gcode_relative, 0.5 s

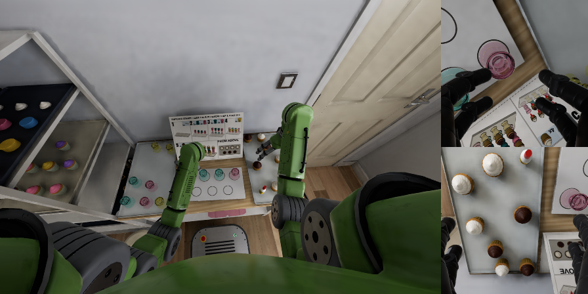R 432 -294 251, 0 0 -100, 0 100 0, 126, tips 18 -74 147, 18 74 147, -18 74 147, -18 -74 147. L 459 141 131, 22 27 -94, 51 78 35, 51, tips 19 34 146, 18 -33 146, -18 -34 146, -18 34 146. Base. Camera 102 -7 855, 54 -5 -84, -9 -100 0

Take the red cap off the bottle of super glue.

T2 G91 G1 X2.5 Y-9.9 Z2.3 A11.6 B-0.5 C-17.6 S51.6
